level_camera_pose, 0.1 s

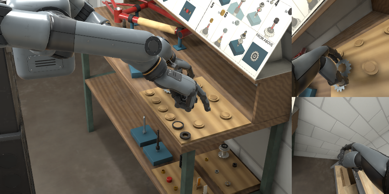R 98 731 1027, 9 100 -1, 99 -9 -12, 0, tips 35 77 95, 30 110 121, 6 40 65, -13 38 60. L 144 1043 1647, 0 100 0, -79 0 -62, 62, tips 16 -6 124, 27 -85 125, 6 -84 124, -13 -42 59. Base. Camera 1094, 0 56 83, 100 0 0
R524683507509600499599491488000t500500500i500500500m500500500r500500500 L536761662500600500421500438062t500500500i500500500m500500500r500500500 B500500500

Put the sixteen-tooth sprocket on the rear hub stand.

Ri500499500 L536761662500600500421500438047t500495500i500503500m500503500
